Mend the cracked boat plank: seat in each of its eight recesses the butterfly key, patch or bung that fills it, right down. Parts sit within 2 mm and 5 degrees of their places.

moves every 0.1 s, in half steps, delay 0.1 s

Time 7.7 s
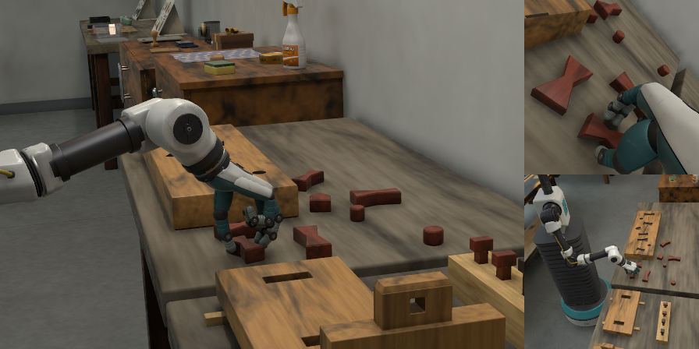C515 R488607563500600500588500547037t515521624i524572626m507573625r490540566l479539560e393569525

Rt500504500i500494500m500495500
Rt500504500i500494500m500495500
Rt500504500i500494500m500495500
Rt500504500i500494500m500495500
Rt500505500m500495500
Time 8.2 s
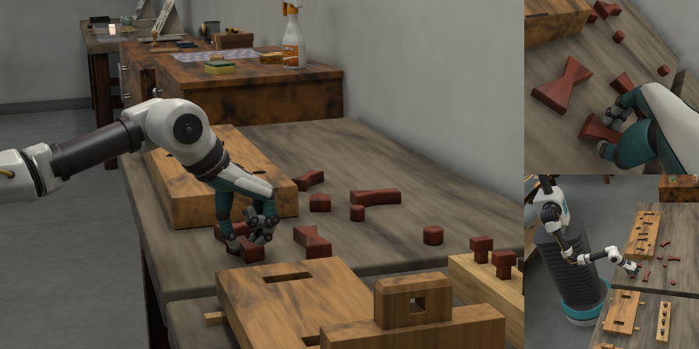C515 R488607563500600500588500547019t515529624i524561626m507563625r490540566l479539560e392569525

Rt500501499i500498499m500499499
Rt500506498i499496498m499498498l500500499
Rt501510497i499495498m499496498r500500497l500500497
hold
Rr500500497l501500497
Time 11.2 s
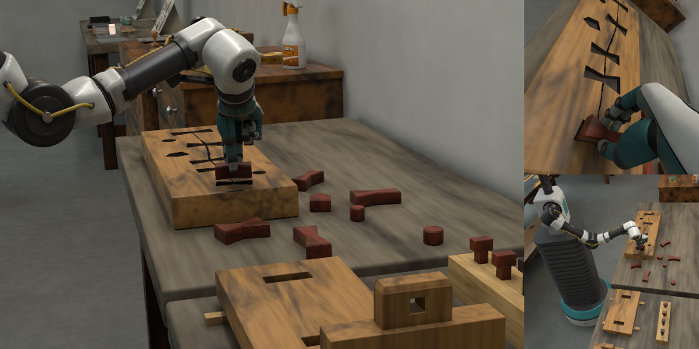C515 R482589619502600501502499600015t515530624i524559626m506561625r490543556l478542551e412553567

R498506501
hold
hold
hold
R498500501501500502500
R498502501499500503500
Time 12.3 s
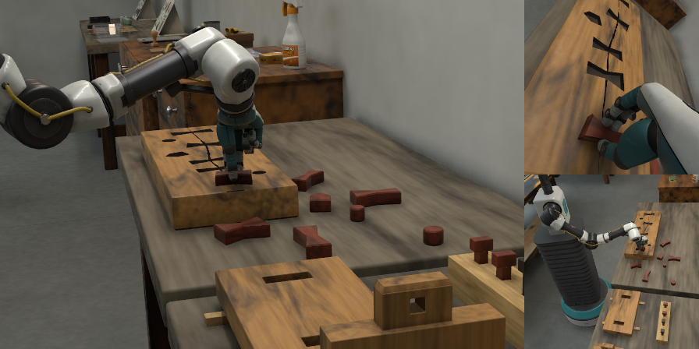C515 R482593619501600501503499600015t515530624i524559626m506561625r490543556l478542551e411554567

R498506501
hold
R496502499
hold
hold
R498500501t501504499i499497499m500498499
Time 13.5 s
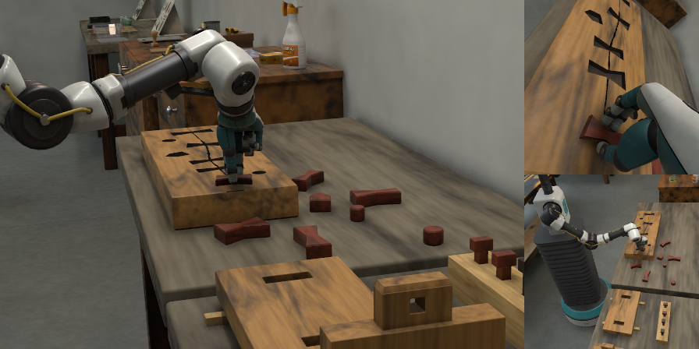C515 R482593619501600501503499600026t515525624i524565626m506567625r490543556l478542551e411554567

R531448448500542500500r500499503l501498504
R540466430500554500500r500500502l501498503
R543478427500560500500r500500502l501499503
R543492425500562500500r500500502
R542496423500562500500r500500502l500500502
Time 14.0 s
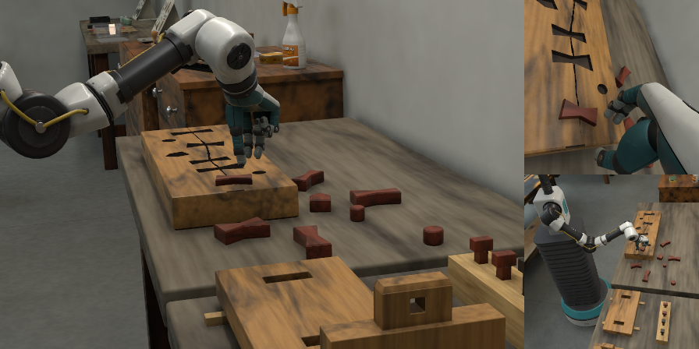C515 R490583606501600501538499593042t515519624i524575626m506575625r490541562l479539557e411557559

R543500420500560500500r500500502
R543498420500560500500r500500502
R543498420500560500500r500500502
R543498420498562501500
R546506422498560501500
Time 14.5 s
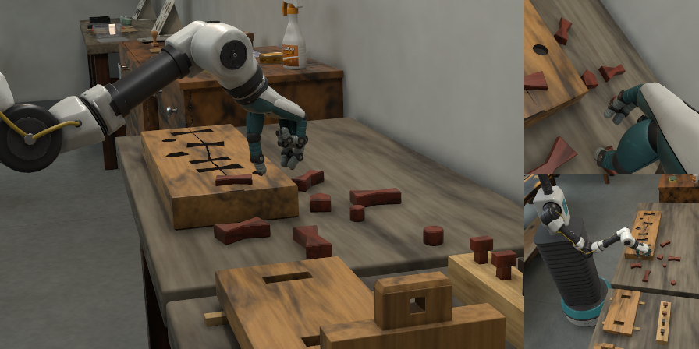C515 R502583586500600501580499560042t515519624i524575626m506575625r490541565l478539559e411559548

R546516428499558498500
R538538441499550498500
R525556456499538498500
R513558475498522501500
R503546491
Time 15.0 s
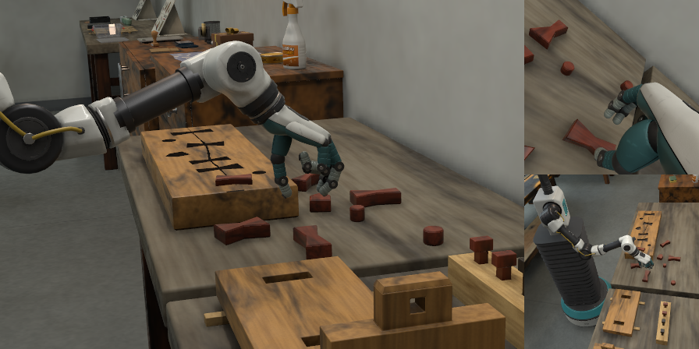C515 R512589571500600501598500521042t515519624i524575626m506575625r490541565l478539559e413559544

R500524500
R496508501499500498500
hold
hold
R498496501
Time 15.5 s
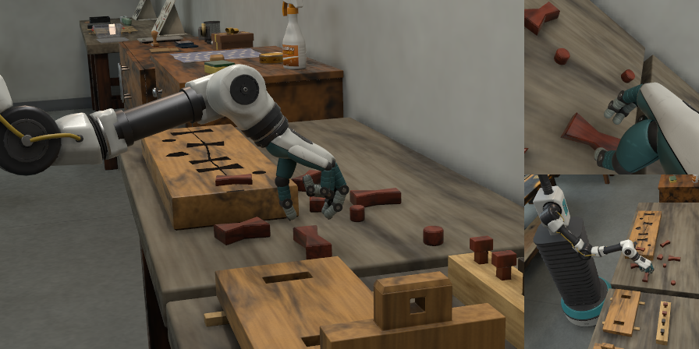C515 R513597568500600500599500515042t515519624i524575626m506575625r490541565l478539559e412559544

R502502499
R506514500
R509524501
R505532503
R501530504500500500500
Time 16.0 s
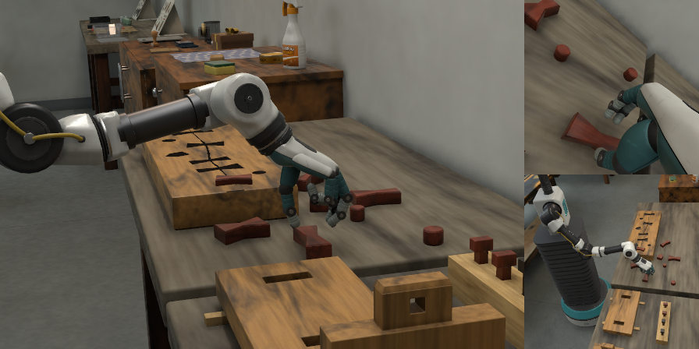C515 R515601568500600500599500515042t515519624i524575626m506575625r490541565l478539559e413559544

R497528503
R496518501
hold
hold
hold
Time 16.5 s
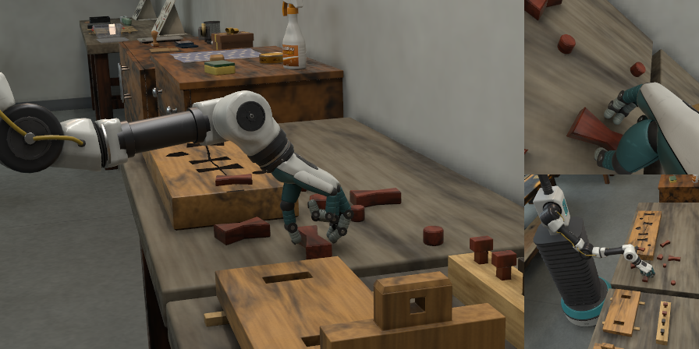C515 R515607568500600500599500515042t515519624i524575626m506575625r490541565l478539559e413559545

Rt500505500i500493500m500495500
hold
Rt500505500i500493500m500495500
Rt500504500i500493500m500495500
Rt500504500i500493500m500495500
Rt500504500i500493499m500495500
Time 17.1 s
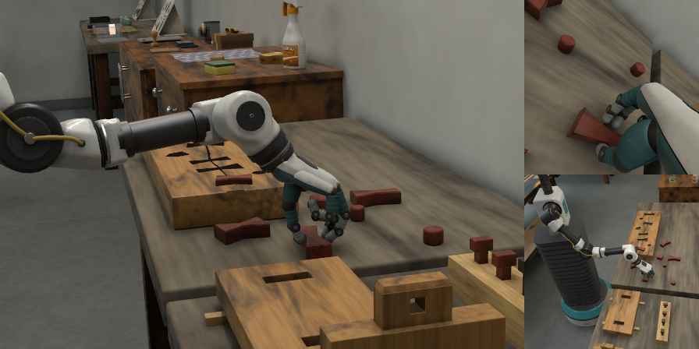C515 R515607568500600500599500515027t515525624i524565626m506568625r490541565l478539559e413559545

Rt500505500i499493499m500495500
Rt500500499i499498500m500495500
Rm500495500
Rm500495500
Rt500504500i500497499m500499499
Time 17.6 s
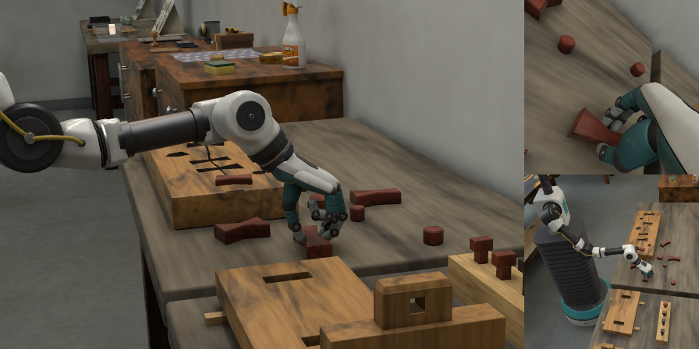C515 R515607568500600500599500515021t515525624i523561626m506561626r490541565l478539559e413559545

Rt501510499i500495499m500499499r500500499l500501499
Rt501512498i500495498m500498498r500500497l501500497
Rt501510498i499495498l501501497
R498484501t501507499r500500497
R498458501i499495499r500500497l500500498
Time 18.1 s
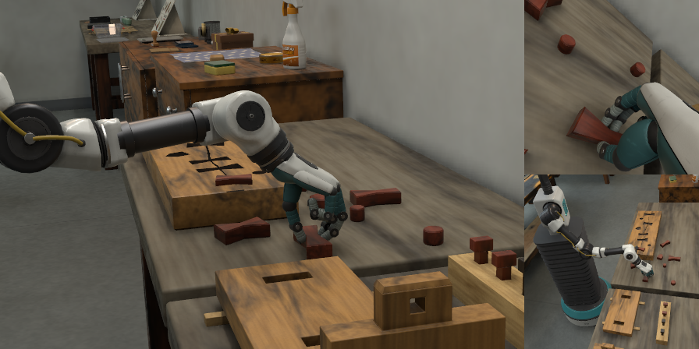C515 R515607568500600500599500515018t515527624i524560625m506561625r490541563l479539556e413559545

R497426503500496500500l500500498
R492402513500490500500m500497499r500501497l500501498
R485400537500478500500
R477412564500462500500t501509498i499494498l500501499
R468440588500448500500t501510498m500496499r500501498l500501498
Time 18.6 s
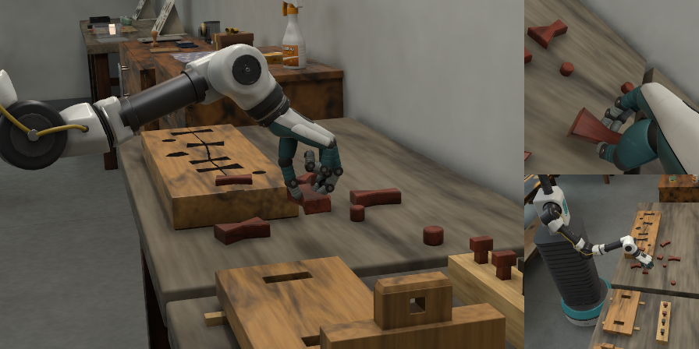C515 R514590571501600500598499522019t515527625i524560626m507561625r490541559l479540554e414558545

R464466602500442500500
R461488605499440503500r500501498l500501498
R459494606501438502500
R457496599500442500500
R457494588502446499500
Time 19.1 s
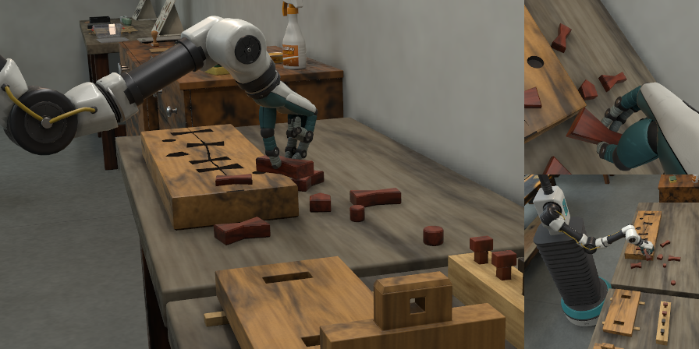C515 R505582596500600500576501565018t515527625i524560626m507560625r490543557l478542551e415555557

R464494571500456500500
R476494554500468500500
R486496534500480500500
hold
R495496504
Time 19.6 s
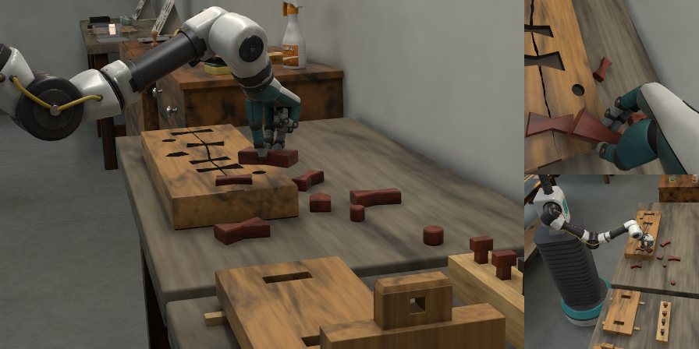C515 R498582613500600499548500588018t515527625i524560626m507560625r490543556l478542551e416551565

hold
hold
hold
Rt502510497r499501499 B502499506
B506498516
B511496528
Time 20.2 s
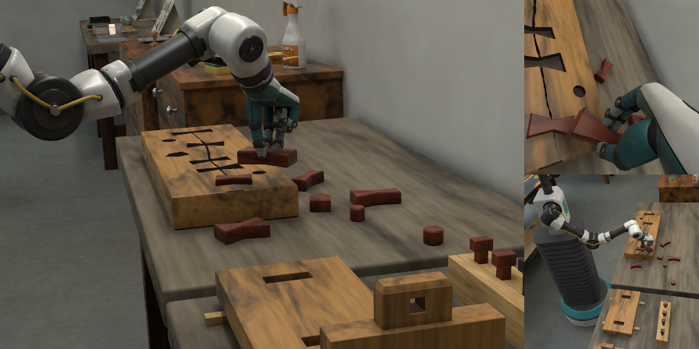C515 R498582613500600500548500588018t515527625i524560626m507560625r490543556l478542551e416551566

B515495540
B519494551
B523493560
B526491567
B528491573
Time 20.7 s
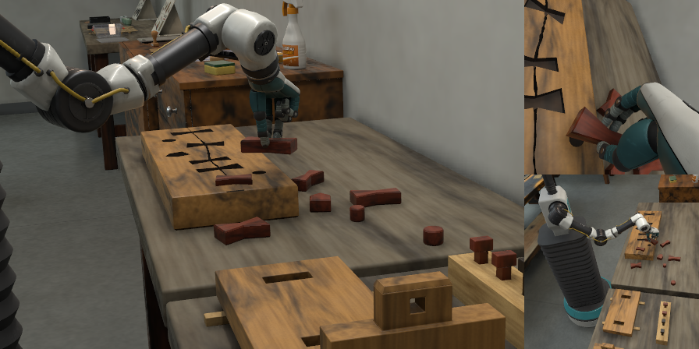C515 R499582640500600500533500594018t515527624i524560626m507560625r490543556l478542551e425551580

B530491577
B531491580
B531490581
B530491578
B528491574
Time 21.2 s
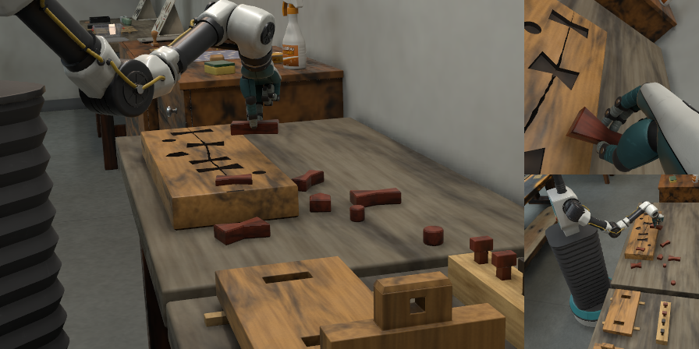C515 R490582686500600500505500600018t515527624i524560626m507560625r490543556l478542551e436551608

B526492569
B524493562
B521494554
B517494544
B512495533
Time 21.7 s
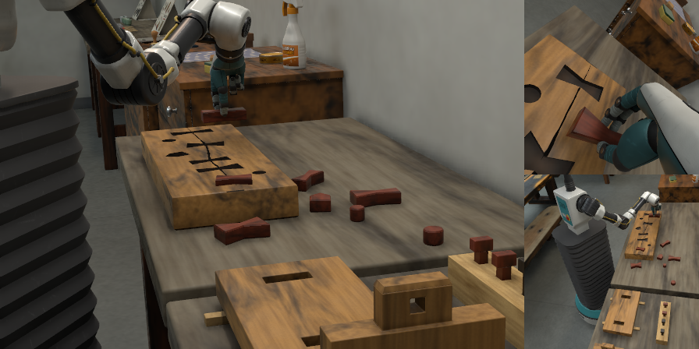C515 R474582720500600500482500598018t515527624i524560626m507560625r490543556l478542551e439551634

B507497521
B503499510
R497496497
hold
hold
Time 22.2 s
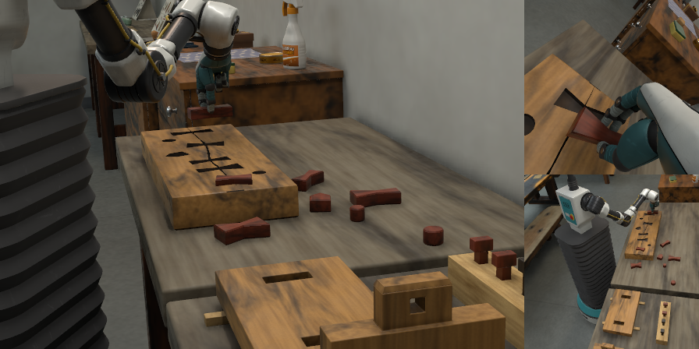C515 R465582732500600500474500596018t515527624i524560626m507560625r490543556l478542551e439551641

hold
R479500513
R459502528
R440510541500498500500
R438520543
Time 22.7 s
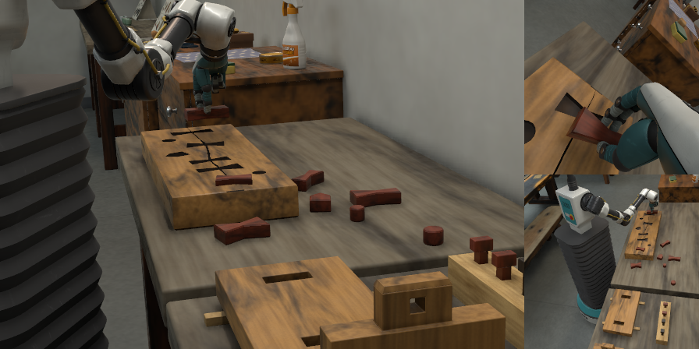C515 R462583735500600500474500597018t515527624i524560626m507560625r490543556l478542551e436550643

R455530530
R477530514
R494520500
hold
hold
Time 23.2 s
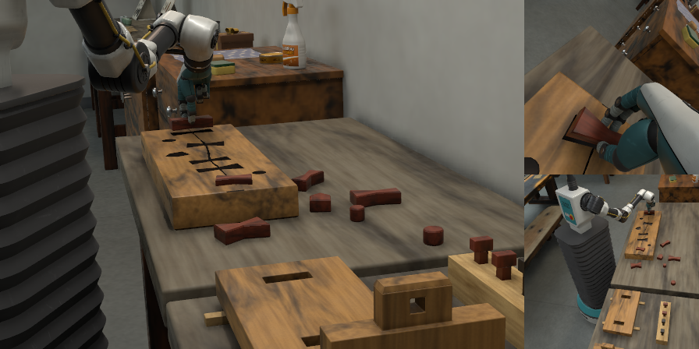C515 R453590741500600499473501596018t515527624i524560626m507560625r490543556l478542551e431547647

hold
hold
hold
R499500498501498502500
R501504497501496502500
R504508499
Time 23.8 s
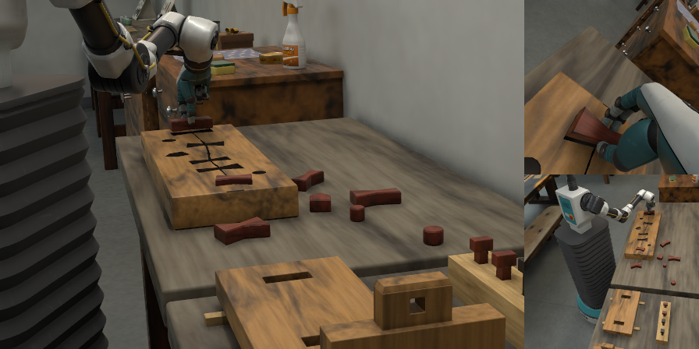C515 R453590741500600500473500596018t515527624i524560626m507560625r490543556l478542551e431547646

R502508499
R500508500
R499508498
R499510498500500500500
R499510498
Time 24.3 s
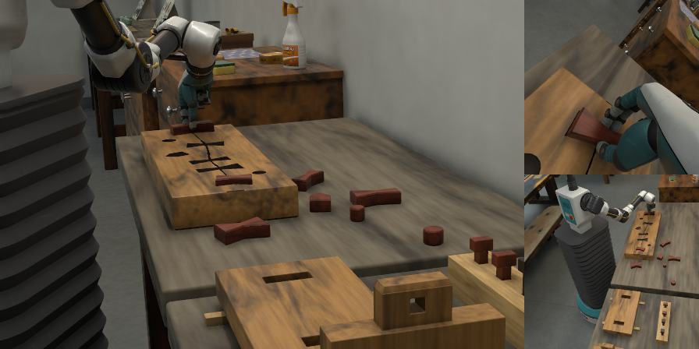C515 R454593741499600500471500596018t516527624i524560626m507560625r490543556l478542551e432547647

R500506500
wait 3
Rt500505499i500497499m499498499
R499498498t499500500i500501500m500499500
R497496499t500498500i500502500m500502500
R497492499t500496500i500504500m501505500
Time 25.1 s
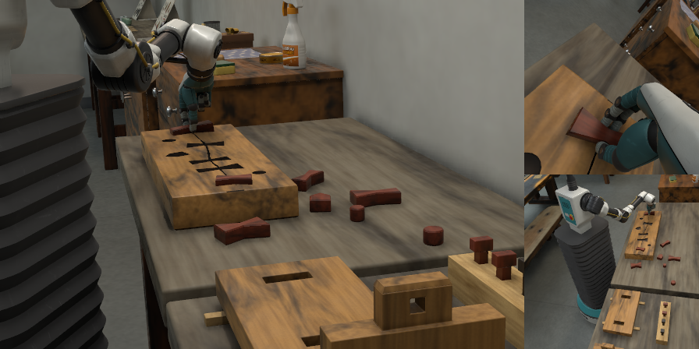C515 R454594741499600500471500596019t517526624i524560625m507560625r490543556l478542551e432547647

R497478497t500491500i500514500m500514500r500499502l500499501
R497462497t499492500i500512500m500512500r500498505l501498505
R497454497t499497500r500499504l500499503
R497458499t499502500m499502500r501497504l501499505
R498472501r501498504l501499504
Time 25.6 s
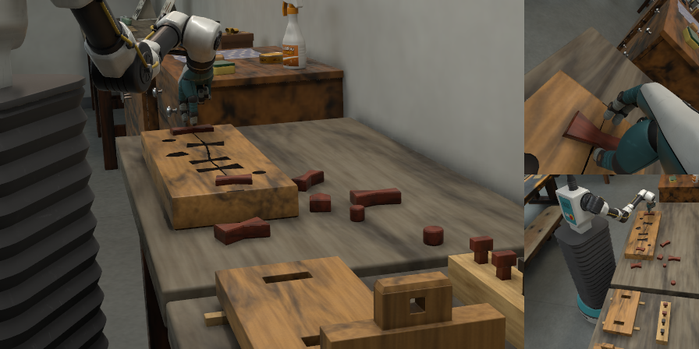C515 R454589741499600500471500596041t516517624i524573626m507574625r490542560l478540555e432547647

hold
Rr500500502l500500502
Rr499500502
Rl500500501
R501488496t500501500m500499500
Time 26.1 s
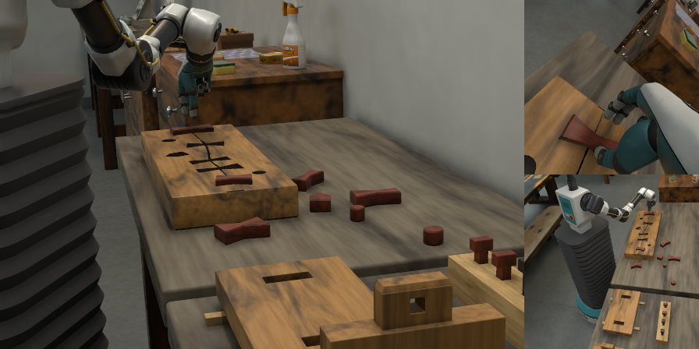C515 R454586741499600500471500596039t515520624i524573625m506574625r490540565l478540559e432546647

R507474489500498500500r500501501
R524470469500492500500
R544478443500484500500
R560490421500478500500
R567496410500474500500
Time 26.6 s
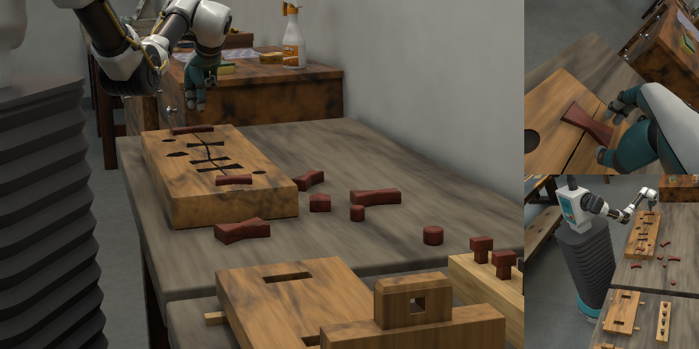C515 R461581734499600500464500593037t515521624i524573625m506573625r490540566l479539559e436548644

R569496408498474501500
R571494407498474501500
R575494408500474500500
R576498410500474500500
R577500407498476501500
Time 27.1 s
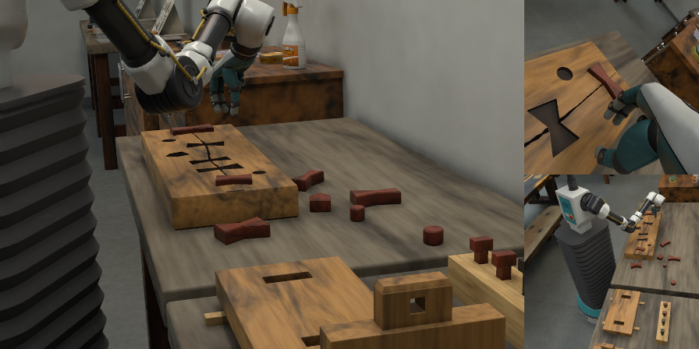C515 R477581713500600500447500585037t515521624i524573625m506573625r490540566l479539559e455554629

R572500407498476501500
R570498405500476500500
R566498407501474502500
R568498406500474500500
R569498408500476500500
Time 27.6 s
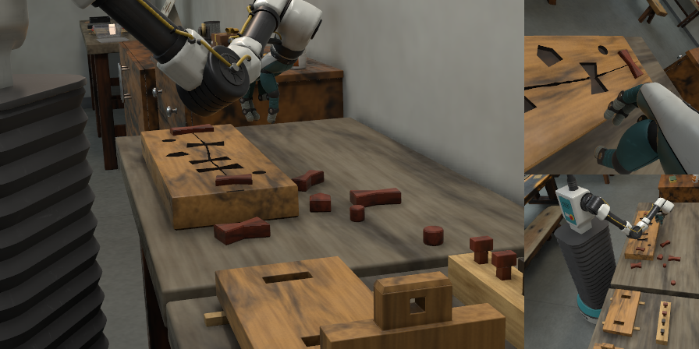C515 R497581687500600500428500569037t515521624i524573625m506573625r490540566l479539559e475550609

R569504410500476500500
R568516412498476501500
R556534427498480501500
R543552446500484500500
R525560468500490500500
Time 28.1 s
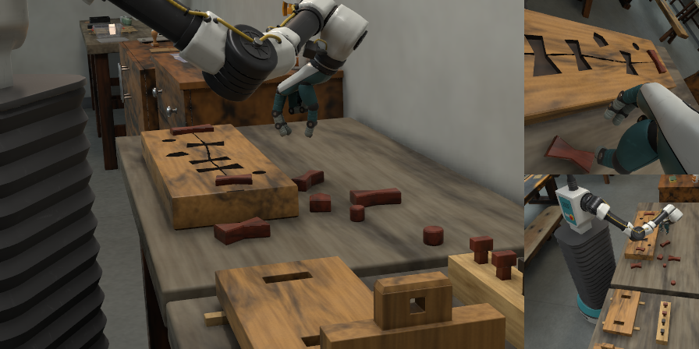C515 R514586667500600500416500554037t515521624i524573625m506573625r490540566l479539559e487542595

R513554483
R504534494
R499514498
hold
hold
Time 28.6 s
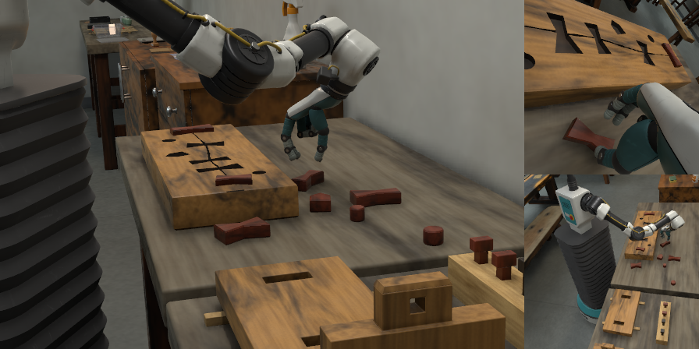C515 R517597664499600500414500551037t515521624i524573625m506573625r490540566l479539559e486543597

R494508496
R494520494501498497500
R494532494
R495536497
R496532499
R496524501500500500500
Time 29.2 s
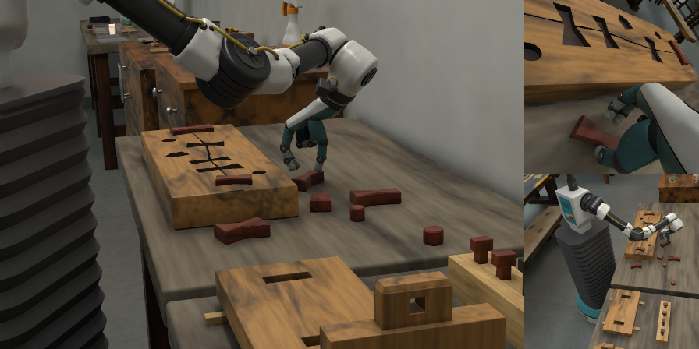C515 R516603663500600500414500550037t515521624i524573625m506573625r490540566l479539559e484545597

R497512499
hold
hold
hold
Rt500505500i500495500m500495500
hold
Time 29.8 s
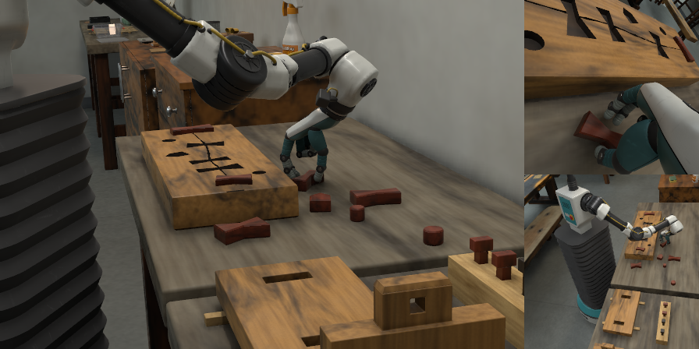C515 R516607663500600500414500550037t515521624i524573625m506573625r490540566l479539559e483546599

Ri500494500m500495500
Rt499504500i500494500m500495500
Rt499504500i500494500m500495500
Rt500504500i500494500m500495500
Rt500504500i500494500m500495500
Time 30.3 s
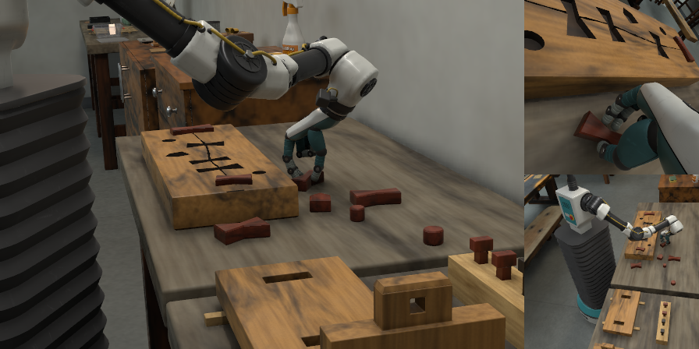C515 R516607663500600500414500550021t515528624i524563626m506564625r490540566l479539559e483546599

Rt500504500i500494500m500495500
Rt500499500i500499500m500495500
Rt500503499i499497499m500499499
Rt501508498i499496498m500498498r500500498l500500499
Rt501512497i499495498m500498498r500500497l501500497
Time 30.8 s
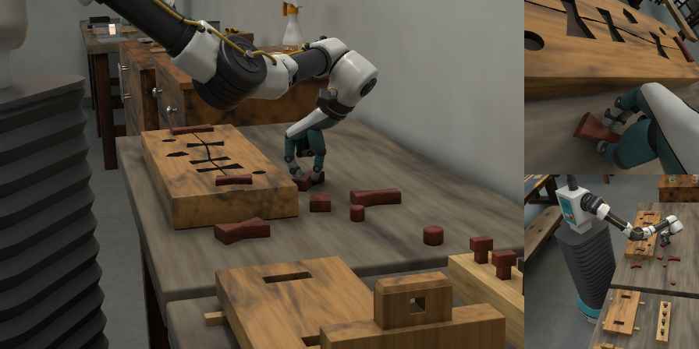C515 R516607663500600500414500550016t515529625i524560626m506560626r490540566l479539559e483546599

Rm500497499
Rt501510498r500500497l501501497
R496484499t501509498m500496499r500500497
R495464497l500500498
R492438501m500496498r500500497l500500498
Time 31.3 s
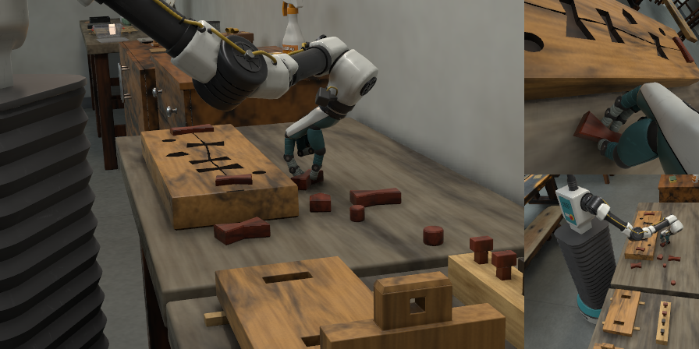C515 R516605663500600500414500550015t515531624i524560626m506560626r490540561l479540555e483546599

R487414504500502500500
R473402520500504500500r500501497l500501498
R455406536500506500500
R435428553500510500500
R421452562501512502500r500501498l500501498
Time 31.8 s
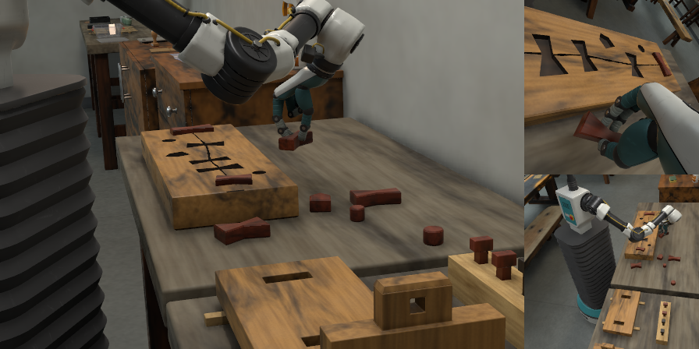C515 R510585668501600500415501553015t515531624i524560626m507560625r490541558l478541553e487542593

R414478566501512502500
R413492569500512500500
R411498569500514500500r499502499
R410496565500514500500
R414496560500512500500
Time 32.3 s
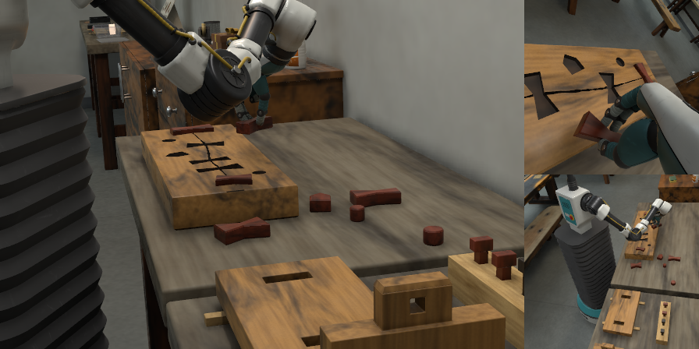C515 R489581685500600500422500562015t515531624i524560626m507560625r490543556l478542551e476551603

R423496555502510499500
R437498546502510499500
R452500533
R468498519500504500500
hold
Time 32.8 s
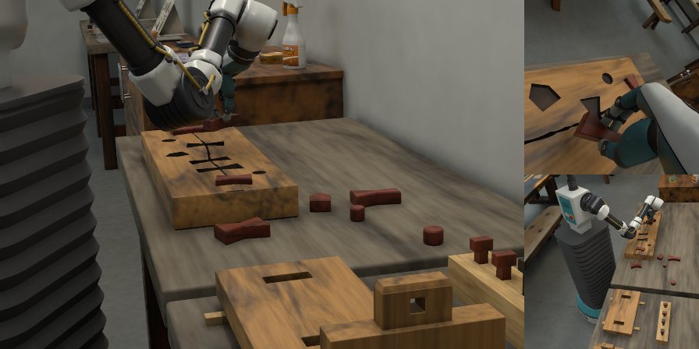C515 R474581697500600500427500568015t515531624i524560626m507560625r490543556l478542551e460559615

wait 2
R497498499
hold
R496498499
hold
R497498499
hold
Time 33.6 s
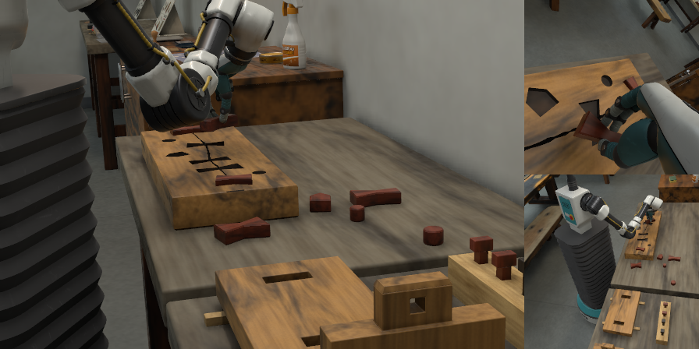C515 R472582698500600500427500569015t515531624i524560625m507560625r490543556l478542551e458559617

hold
Rt502509498
B496501497
B485503486
B470507471
B457510457
B448513449
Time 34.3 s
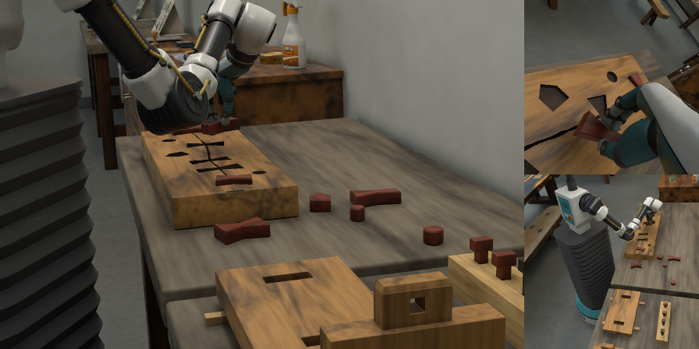C515 R474583689500600499430500572015t515531625i524560626m507560625r490543556l478542551e456559607

B444514445
B447513448
B456510456
B468508468
B484504483
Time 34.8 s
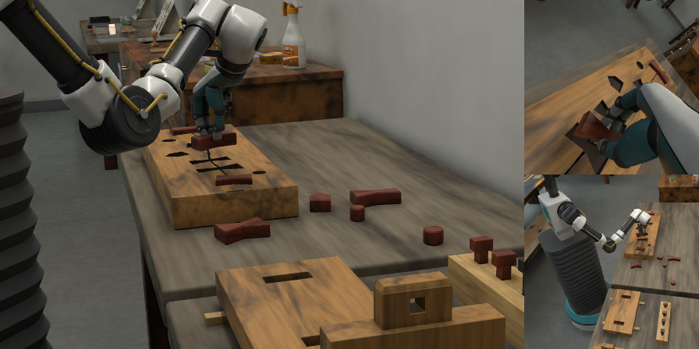C515 R472581648500600501443500582015t515531625i524560626m507560625r490543556l478542551e441559570

hold
hold
hold
hold
hold
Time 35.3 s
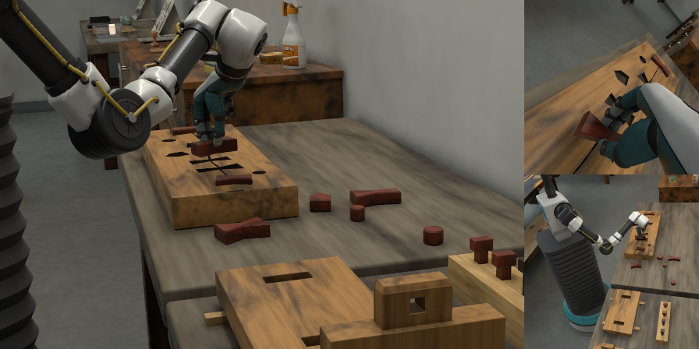C515 R473582641500600500447500585015t515531625i524560626m507560625r490543556l478542551e438559565

hold
hold
hold
hold
hold
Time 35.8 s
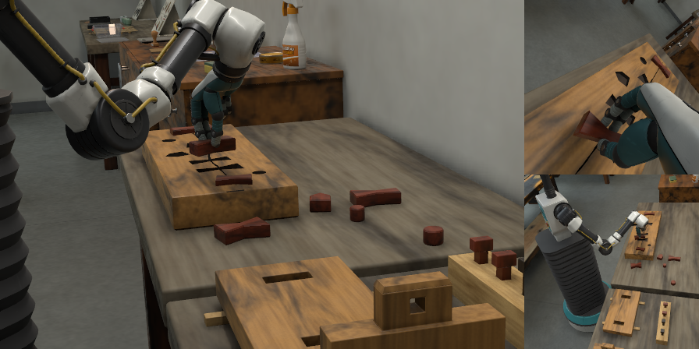C515 R472582640500600500447500585015t515530625i524560626m507560625r490543556l478542551e438559565

R494496521500506500500
R490496547500512500500
R486496580500520500500
R485498602500524500500
R481506603499524498500
